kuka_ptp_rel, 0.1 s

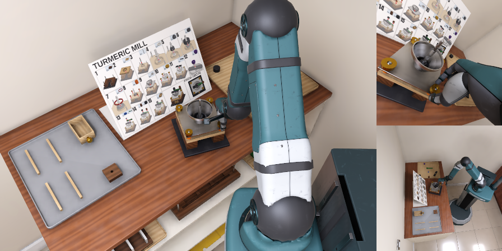R joints 83 42 128 -26 0, 136 -464 104, 0 0 -100, 13 -99 0, 16, tips 14 25 125, 17 68 126, 7 44 73. Torso joints 861. Base. Camera 223 281 1029, 2 -62 -78, -100 -2 -1

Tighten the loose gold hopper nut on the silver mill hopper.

GRIP(8.3)
SET_thumb({thumb_x -3.5, thumb_y 3.7, thumb_z 0.0})
SET_index({index_x 3.9, index_y -3.5, index_z -0.2})
